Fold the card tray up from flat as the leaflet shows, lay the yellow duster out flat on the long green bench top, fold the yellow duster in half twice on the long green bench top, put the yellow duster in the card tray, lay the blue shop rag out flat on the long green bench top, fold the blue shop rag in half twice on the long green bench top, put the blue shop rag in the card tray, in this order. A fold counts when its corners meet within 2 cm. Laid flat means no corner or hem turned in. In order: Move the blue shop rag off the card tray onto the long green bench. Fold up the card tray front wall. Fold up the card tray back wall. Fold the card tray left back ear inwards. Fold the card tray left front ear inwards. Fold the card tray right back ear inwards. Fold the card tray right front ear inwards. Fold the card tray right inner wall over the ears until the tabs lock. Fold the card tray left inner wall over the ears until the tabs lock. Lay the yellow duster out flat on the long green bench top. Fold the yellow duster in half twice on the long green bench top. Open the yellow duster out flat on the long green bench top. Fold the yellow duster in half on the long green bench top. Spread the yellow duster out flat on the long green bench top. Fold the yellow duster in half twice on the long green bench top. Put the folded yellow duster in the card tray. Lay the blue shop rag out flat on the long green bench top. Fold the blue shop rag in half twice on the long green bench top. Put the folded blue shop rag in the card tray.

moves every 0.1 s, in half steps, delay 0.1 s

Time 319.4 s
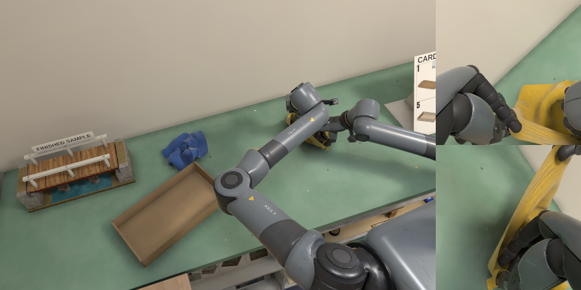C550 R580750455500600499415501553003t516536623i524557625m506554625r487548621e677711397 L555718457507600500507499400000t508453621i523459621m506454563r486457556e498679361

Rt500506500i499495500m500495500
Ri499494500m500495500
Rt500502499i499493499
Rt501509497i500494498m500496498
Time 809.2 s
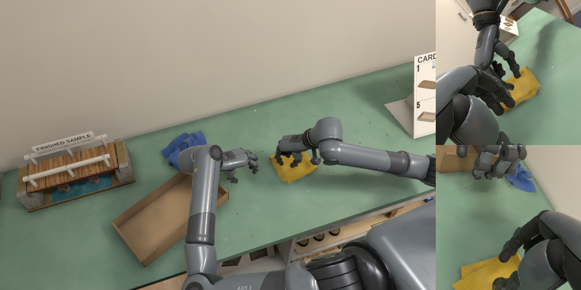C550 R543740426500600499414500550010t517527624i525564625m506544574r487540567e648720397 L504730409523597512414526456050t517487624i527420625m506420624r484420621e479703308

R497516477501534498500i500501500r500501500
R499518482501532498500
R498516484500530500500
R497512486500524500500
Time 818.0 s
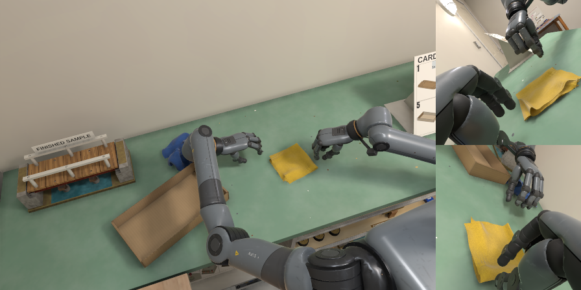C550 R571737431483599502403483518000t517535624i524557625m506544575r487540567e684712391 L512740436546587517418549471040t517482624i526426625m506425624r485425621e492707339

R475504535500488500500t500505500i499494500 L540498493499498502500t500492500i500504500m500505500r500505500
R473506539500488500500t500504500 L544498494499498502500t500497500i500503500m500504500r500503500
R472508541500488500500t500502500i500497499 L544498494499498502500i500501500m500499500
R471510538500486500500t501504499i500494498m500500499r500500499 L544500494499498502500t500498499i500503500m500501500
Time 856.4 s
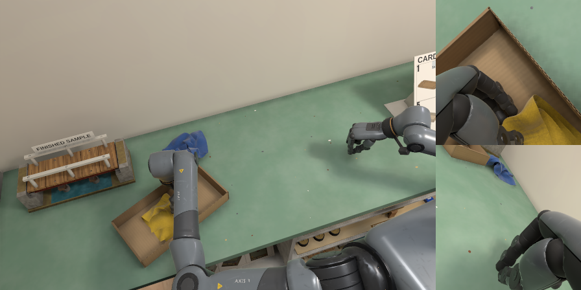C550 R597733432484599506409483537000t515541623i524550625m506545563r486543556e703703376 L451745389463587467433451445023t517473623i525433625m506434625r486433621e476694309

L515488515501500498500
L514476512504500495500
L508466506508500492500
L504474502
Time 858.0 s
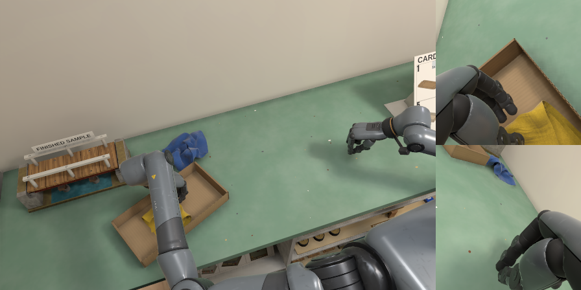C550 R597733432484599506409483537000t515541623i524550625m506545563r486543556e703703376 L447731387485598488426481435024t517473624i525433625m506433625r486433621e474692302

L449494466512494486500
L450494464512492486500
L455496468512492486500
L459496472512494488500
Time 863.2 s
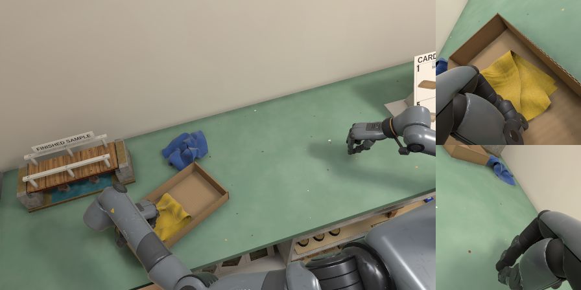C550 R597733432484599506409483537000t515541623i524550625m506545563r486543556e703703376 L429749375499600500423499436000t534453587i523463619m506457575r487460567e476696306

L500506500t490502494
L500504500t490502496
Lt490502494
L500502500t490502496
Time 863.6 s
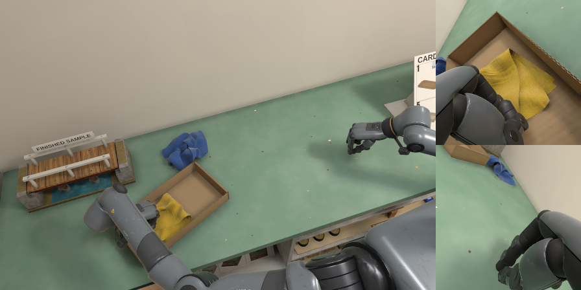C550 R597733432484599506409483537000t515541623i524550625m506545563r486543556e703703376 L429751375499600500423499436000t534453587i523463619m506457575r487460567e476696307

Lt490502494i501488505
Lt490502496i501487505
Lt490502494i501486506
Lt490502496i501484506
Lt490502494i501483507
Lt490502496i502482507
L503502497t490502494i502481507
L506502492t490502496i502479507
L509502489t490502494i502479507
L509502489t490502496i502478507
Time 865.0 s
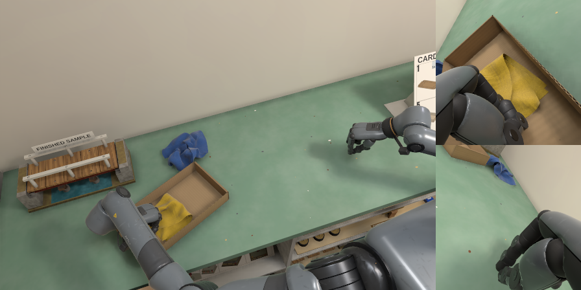C550 R597733432484599506409483537000t515541623i524550625m506545563r486543556e703703376 L431750372499600499423499436000t534453587i523460621m506457575r487460567e476697301

L510502487t490503494i502474507
L509502489t490503495i502473507
L506502492t490502493i502472507
L502502494
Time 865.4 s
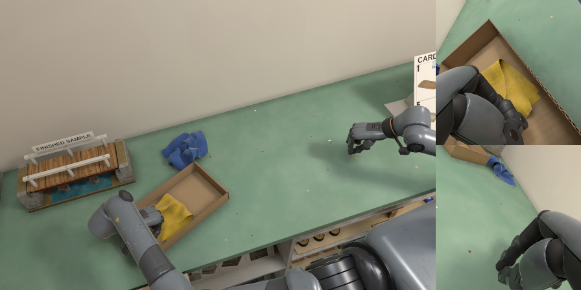C550 R597733432484599506409483537000t515541623i524550625m506545563r486543556e703703376 L433750370499600500423499436000t534452587i523459621m506457575r487460567e477697297

Lt490503495
Lt491502493
hold
Lt490503495i502474507
Lt491502493
L500492500i502475506
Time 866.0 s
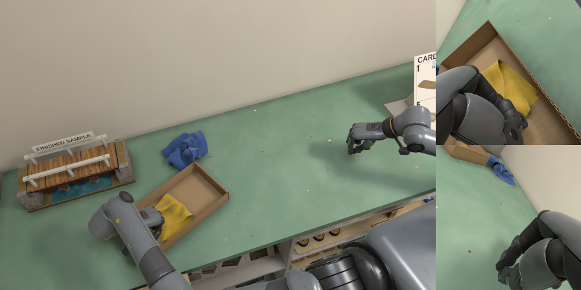C550 R597733432484599506409483537000t515541623i524550625m506545563r486543556e703703376 L433750369499600500423499436000t534451587i523458622m506457575r487460567e477697296

L500480500t490503495i502478505
L501464507503500499500t490503493i501487504
L508452516504498495500t490504494i500495502
L515446528506498492500t490503495i500497501
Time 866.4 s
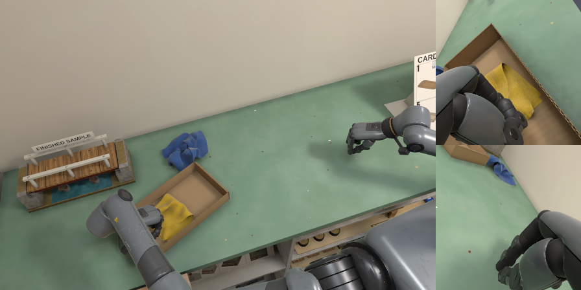C550 R597733432484599506409483537000t515541623i524550625m506545563r486543556e703703376 L434746369500600500423500436000t534451587i523454623m506457575r487460567e476696296

L520450534508500492500t490503494i500497501
L529464540508502490500t490502496i501493503
L535476545506502490500t491502494i501493503
L540486545506502490500t490502496
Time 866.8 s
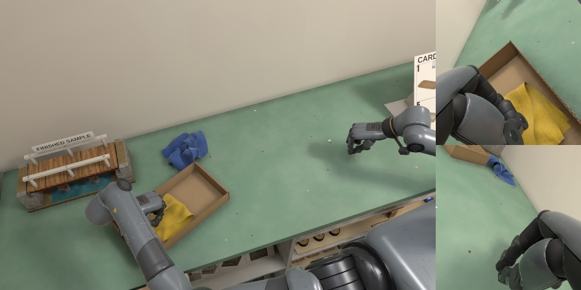C550 R597733432484599506409483537000t515541623i524550625m506545563r486543556e703703376 L438736377506600505423508436000t534453587i523463620m506457575r487460567e476695298

L544494546508502492500t490502495i501492504
L546498545508502492500t490502496i501492504
L546500545508502492500t490502495i501492504
L546500545508502490500t490502496i501491504
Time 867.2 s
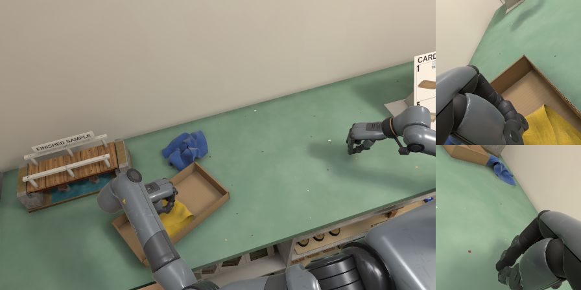C550 R597733432484599506409483537000t515541623i524550625m506545563r486543556e703703376 L448734387512599510423516438000t534455586i523462620m506457575r487460567e477698302

L545500547508502490500t490501495
L545500547508502492500t490501496
L544500544508502492500t490501495e505510519
L545502543506502492500t490501496
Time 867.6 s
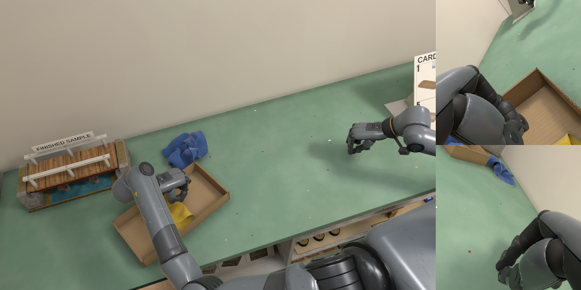C550 R597733432484599506409483537000t515541623i524550625m506545563r486543556e703703376 L458734397519597515423524440000t534455586i523463620m506457575r487460567e479702306

L545508543505502493500t490501495
L543522542504502495500t490501496
L541534537t490501495
L535540532t490501496
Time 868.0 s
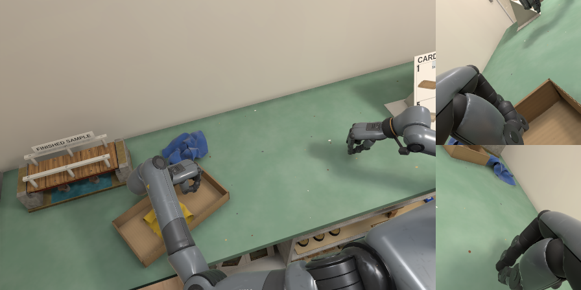C550 R597733432484599506409483537000t515541623i524550625m506545563r486543556e703703376 L468736406524596518424530442000t534455586i523463620m506457575r487460567e481705311

L529542525t490501495
L523536518t490501496
L514530512t490501495
L508520508t490501496
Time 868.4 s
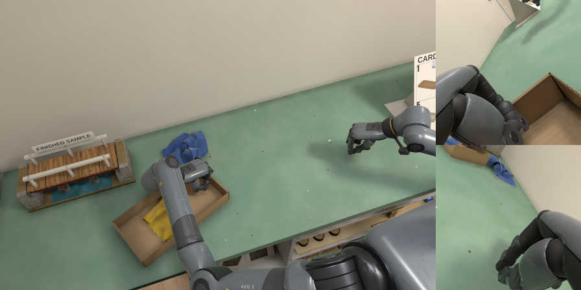C550 R597733432484599506409483537000t515541623i524550625m506545563r486543556e703703376 L474745412524595518424530443000t534455586i523463620m506457575r487460567e483709314

Lt490501495
Lt490501496
Lt490501495
Lt490501496
L502500501t490501495m500499501
L503494503t490501496
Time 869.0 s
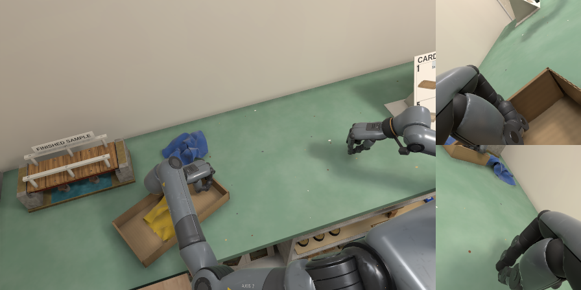C550 R597733432484599506409483537000t515541623i524550625m506545563r486543556e703703376 L475747413524595518424530443000t534455586i523463620m506457574r487460567e484709315

L510492508t490501495
L521494511500502500500t490501496
L528498510500504500500t490501495
L530498506t490501496
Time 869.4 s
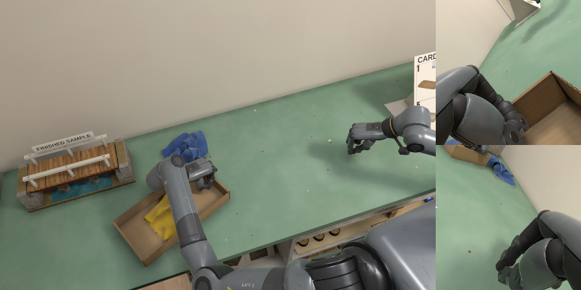C550 R597733432484599506409483537000t515541623i524550625m506545563r486543556e703703376 L477746415524595518424530443000t534455586i523463620m506456575r487460567e484710316

L531500504501504498500t490501495
L533500505501506498500t490501496
L533500505500506500500t490501495
L532500502500504500500t490501496
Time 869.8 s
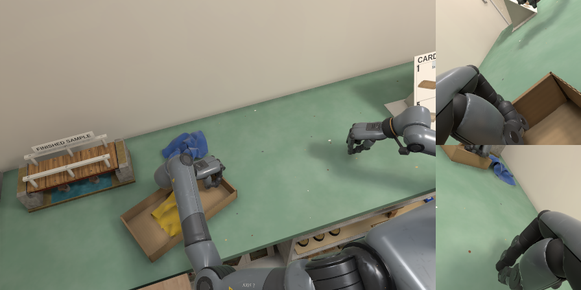C550 R597733432484599506409483537000t515541623i524550625m506545563r486543556e703703376 L484746416525595517422531446000t534455586i523463620m506456575r487460567e486711316

L532500500500506500500t490501495
L531500498500506500500t490501496
L531500498500506500500t490501495
L531500498500506500500t490501496
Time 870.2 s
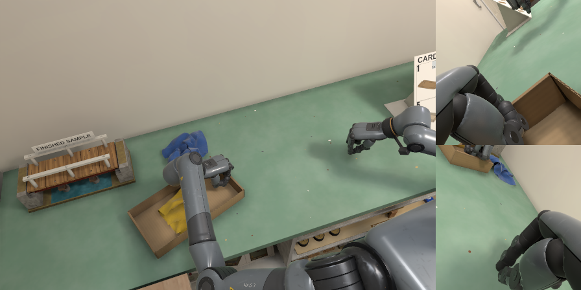C550 R597733432484599506409483537000t515541623i524550625m506545563r486543556e703703376 L491746416525595516420530449000t534455586i523463620m506456575r487460567e486713315

L531500498500506500500t490501495
L533500499t490501496
L533500499500504500500t490501495e500502496
L531500498500506500500t490501496
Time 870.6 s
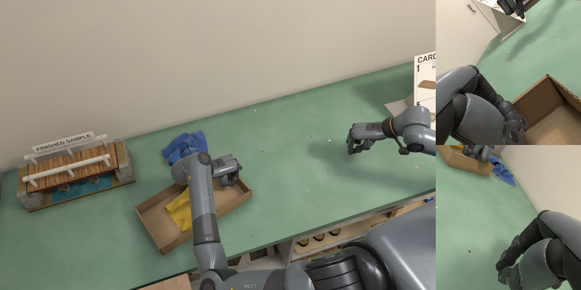C550 R597733432484599506409483537000t515541623i524550625m506545563r486543556e703703376 L498746416526595515418530452000t534455586i523463620m506456575r487460567e487714315

L530500500500506500500t490501495
L532500500501506498500t490501496
L532500500501506498500t490501495
L532498500500504500500t490501496
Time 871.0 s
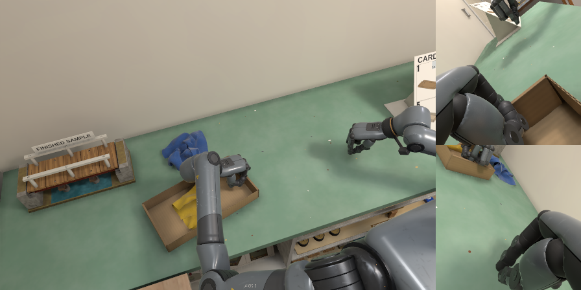C550 R597733432484599506409483537000t515541623i524550625m506545563r486543556e703703376 L505746416527595514416530456000t534455586i523463620m506456575r487460567e488715315

L530500500500504500500t490501495
L529500499500504500500t490501496
L523500501500504500500t490501495
L517500501t490501496
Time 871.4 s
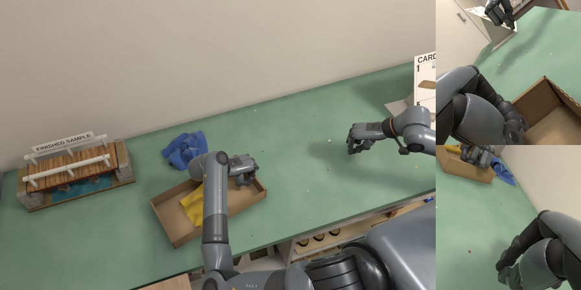C550 R597733432484599506409483537000t515541623i524550625m506545563r486543556e703703376 L511746416527595513414530458000t534455586i523463620m506456575r487460567e489716315

L511500500500502500500t490501495
L504500500t490501496
Lt490501495
Lt490501496
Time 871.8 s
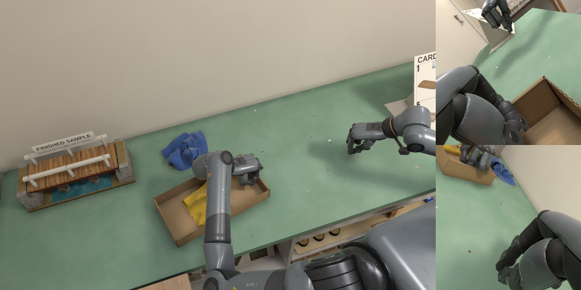C550 R597733432484599506409483537000t515541623i524550625m506545563r486543556e703703376 L514746416527595513414530460000t534455586i523463620m506456575r487460567e489716315

Lt490501495
L494494498499500502500t490501496
L485484494498500504500t490501495
L482466492496500509500t490501496
L482448490494500515500t490501495
L477444488494500515500t490501496
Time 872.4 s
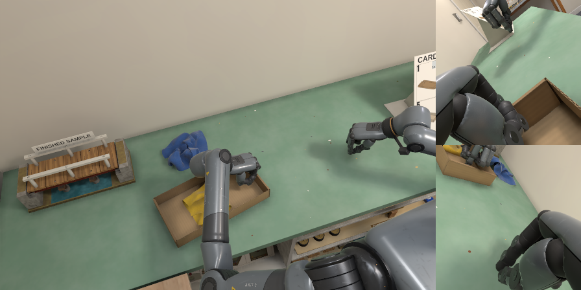C550 R597733432484599506409483537000t515541623i524550625m506545563r486543556e703703376 L511743415524596512413527459000t534455586i523463620m506456575r487460567e488714315

L462456482494500510500t490501495
L449474477t490501496
L440488473t490501495
L439496470501498498500t490501496
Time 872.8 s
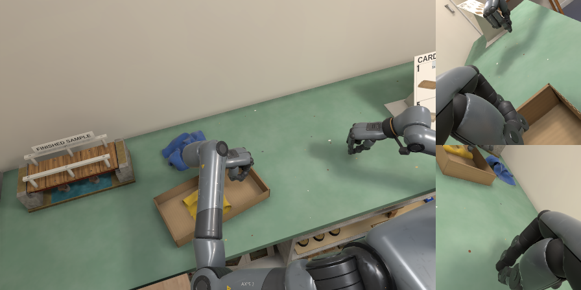C550 R597733432484599506409483537000t515541623i524550625m506545563r486543556e703703376 L504733411516598508411518458000t534455586i523463620m506456575r487460567e483708314

L439496470502498496500t490501495
L439496470t490501496
L439498470501500498500t490501495
L439498470501500498500t490501496
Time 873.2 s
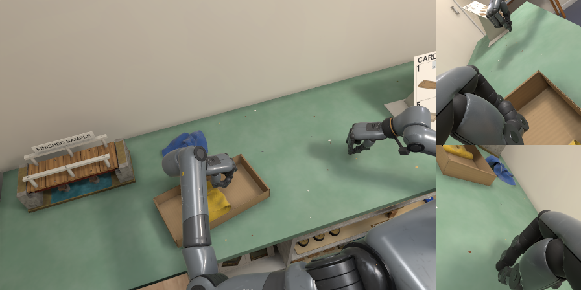C550 R597733432484599506409483537000t515541623i524550625m506545563r486543556e703703376 L490732405518598509412520458000t534455586i523463620m506456575r487460567e481706309

L439496470501498498500t490501495
L439496470501498498500t490501496
L439498468501500498500t490501495
L439498470502500496500t490501496
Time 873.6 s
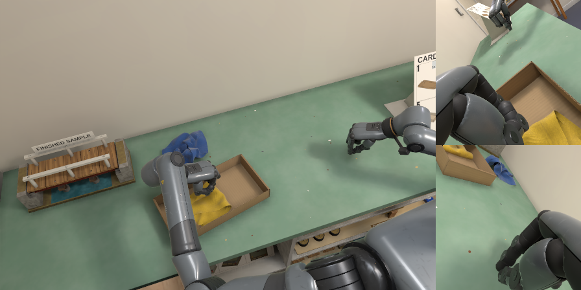C550 R597733432484599506409483537000t515541623i524550625m506545563r486543556e703703376 L477732398520598510412522457000t534455586i523463620m506456575r487460567e480704306

L439496470t490501495e491480496
L441494471501498498500t490501496
L448496474t490501495
L456498480t490501496
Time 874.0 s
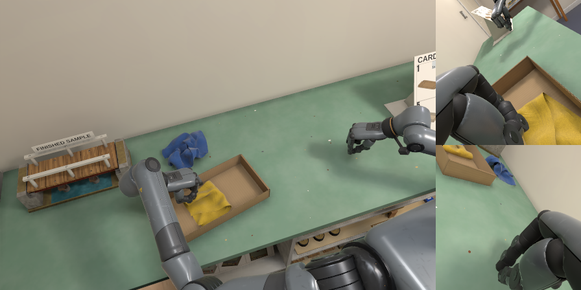C550 R597733432484599506409483537000t515541623i524550625m506545563r486543556e703703376 L464731392522597512413525457000t534455586i523463620m506456575r487460567e478701305

L466498484500500500500t490501495
R500500500 L479498489t490501496
Lt490501495
Lt490501496
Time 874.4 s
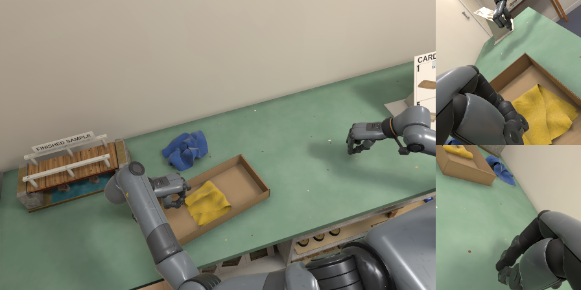C550 R597733432484599506409483537000t515541623i524550625m506545563r486543556e703703376 L456730388522597512414525457000t534455586i523463620m506456575r487460567e477699306

Lt490501495
Lt490501496
R491498496500496500500 L500500500498498499500t490501495
R476496490499490502500 L500502500498494499500t490501496
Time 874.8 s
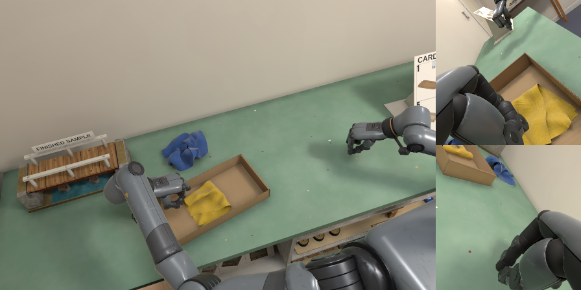C550 R597733432484599506409483537000t515541623i524550625m506545563r486543556e703703376 L456730388522597512413525457000t534455586i523463620m506456575r487460567e477699306

R457492484500486504500 L501504503497490501500t490501495
R440492477500480504500 L502504501497486503500t490501496
R430490475501476507500 L502504501497484503500t490501495
R426488474501474507500 L502504501497484503500t490501496
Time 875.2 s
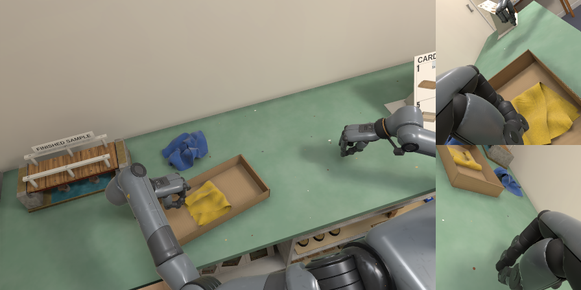C550 R588732428481598504406481527000t515541623i524550625m506545563r486543556e699705381 L456731388521597511417523450000t534455586i523463620m506456575r487460567e477699304

R426488474500474506500 L504504502497484503500t490501495
R428488475500476506500 L504504500497484503500t490501496
R428488475501476507500 L502504501497484503500t490501495
R426490474501476507500 L502504501497484503500t490501496
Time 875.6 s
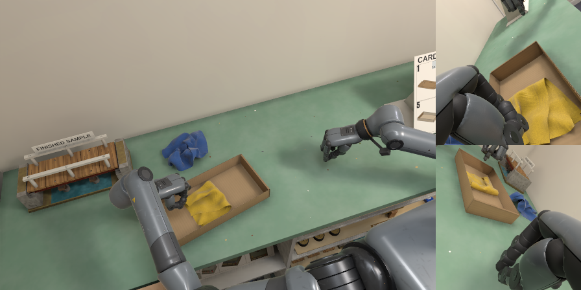C550 R572730423477597501403477509000t515541623i524550625m506545563r486543556e688709390 L457732388517598511423520440000t534455586i523463620m506456575r487460567e478700299

R426490474500476506500 L502504501497484503500t490501495
R426488474500474506500 L502504501497484503500t490501496
R428490475500474506500 L504506502497484503500t490501495
R429492473501476507500 L504506502497484503500t490501496e500494478
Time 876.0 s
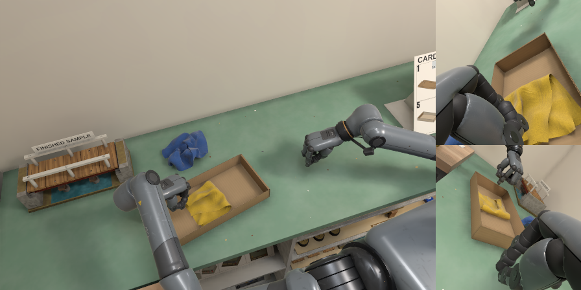C550 R556727417473596496404473490000t515541623i524550625m506545563r486543556e675711398 L457733388514599510430517430000t534455586i523463620m506456575r487460567e478701295

R427494472500480506500 L504504502497486503500t490501495
R425498471500484504500 L503504499497486503500t490501496
R427504472501486503500 L502504501497484503500t490501495
R427506472499488502500 L502504501497484503500t490501496
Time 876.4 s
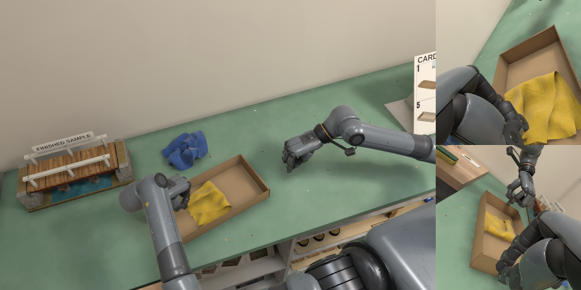C550 R540726411470595492408469475000t515541623i524550625m506545563r486543556e660711404 L458734388510599508438513422000t534455586i523463620m506456575r487460567e479700291

R430506471499488502500 L502504501497484503500t490501495
R430506471499488502500 L504504500497484503500t490501496
R429506473501490503500 L504504502497484503500t490501495
R428506470501490503500 L502504501497484503500t490501496
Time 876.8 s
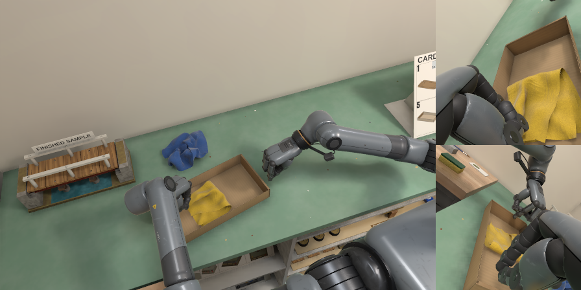C550 R524728405471595488411468467000t515541623i524550625m506545563r486543556e644711406 L458735389507600507448509415000t534455586i523463620m506456575r487460567e479700288

R427506472499488502500 L502506501495484502500t490501495
R427506472499488502500 L502506501496484505500t490501496
R427508472499488502500 L502506501496484505500t490501495
R426508474500488504500 L504504500497484503500t490501496
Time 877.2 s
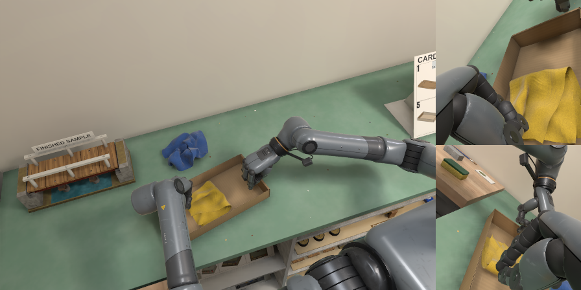C550 R508729398471595485415467459000t515541623i524550625m506545563r486543556e628709405 L458736389504600504459505409000t534455586i523463620m506456575r487460567e480699285

R426508474500490504500 L504502502497484503500t490501495
R428514470499492502500 L504504502497484503500t490501496
R434524471500494500500 L502510501497486503500t490501495
R443540470 L502522501497488503500t490501496
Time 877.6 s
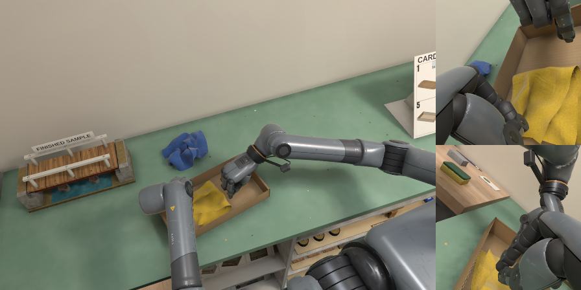C550 R492732392471594482419466452000t515541623i524550625m506545563r486543556e612705400 L459737389501600501470502405000t534455586i523463620m506456575r487460567e480698283

R457550473501498503500e459488479 L502530501497490501500t490501495
R470554479501500503500e473480491 L504532502t490501496
R482550490e482482497 L504528502499498502500t490501495
R493540497e489488500 L502522501t490501496
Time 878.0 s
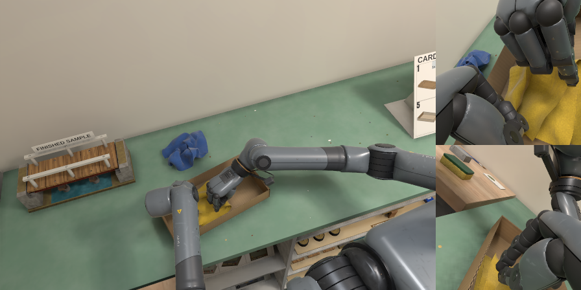C550 R482742386471594482420466450000t515541623i524550625m506545563r486543556e602701396 L459743389501600499477500403000t534455586i523463620m506456575r487460567e481700282

R498526499 L503516499t490501495
Lt490501496
R502502501 Lt490501495
R502500501 Lt490501496
